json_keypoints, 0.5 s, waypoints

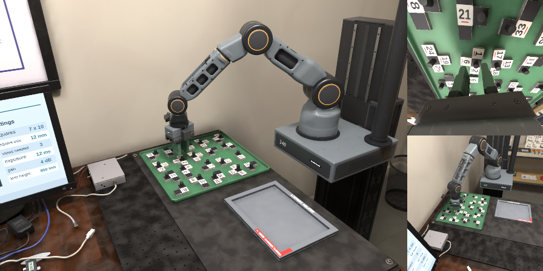R 536 -203 837, 1 0 -100, -97 -25 -1, 26. Base. Camera 936 817 1441, -39 -80 -45, -89 46 -4
{"arm": {"points": [535.2, -202.8, 957.0, 558.7, -196.9, 837.2, 513.8, -208.4, 836.8]}, "base": [0.0, 0.0, 0.000]}

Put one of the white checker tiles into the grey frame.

{"arm": {"points": [533.7, -202.7, 928.4, 544.6, -200.0, 808.5, 524.9, -205.1, 808.3]}}
